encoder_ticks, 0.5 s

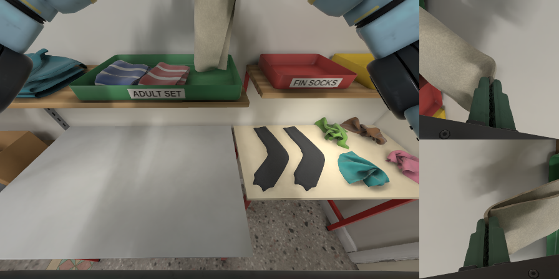R joints 134 9 -57 60 46 -74 -52, 733 -61 1338, 90 17 -40, -40 -1 -92, 2. L joints 137 12 -65 57 68 -59 -58, 737 33 1339, 83 -43 -36, 40 0 92, 3. Torso joints 392. Base. Head 0 46. Camera 200 0 1297, 70 0 -72, 0 -100 0
3576,2148,1394,2729,2569,1204,1461,2,3607,2188,1303,2696,2818,1382,1386,3,392,0,0,2048,2049,2569

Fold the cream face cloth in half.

3602,2124,1417,2684,2643,1097,1442,0,3624,2180,1322,2677,2887,1267,1398,0,392,0,0,2048,2049,2569
